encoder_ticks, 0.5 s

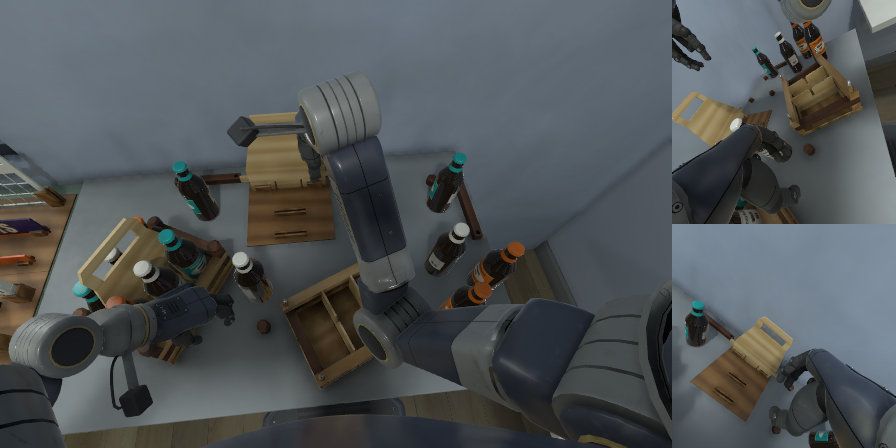R joints -41 36 11 107 -21 -106 14, 467 -1 299, 0 4 -100, 100 8 1, 34, tips 15 22 124, 24 71 126, 7 71 125, -10 40 66, -21 39 60. L joints -55 -58 47 128 64 -54 -44, 250 203 132, -1 0 -100, -58 81 0, 41, tips 15 -19 124, 24 -75 125, 6 -74 125, -10 -40 66, -21 -39 59. Torso joints 710. Base. Head -6 60. Camera 98 -5 734, 49 -5 -87, -10 -99 0
1576,2457,2175,3267,1813,848,2208,34,15,22,124,24,71,126,7,71,125,-10,40,66,-21,39,60,1419,1388,2583,3507,2774,1434,1546,41,15,-19,124,24,-75,125,6,-74,125,-10,-40,66,-21,-39,59,710,0,0,2048,1983,2732

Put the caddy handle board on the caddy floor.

1611,2574,2210,3079,1845,947,2270,34,15,22,124,24,71,126,7,72,125,-10,41,66,-21,39,59,1420,1387,2582,3507,2774,1434,1546,41,15,-19,124,24,-75,125,6,-74,125,-10,-40,66,-21,-39,59,710,0,0,2048,1982,2732
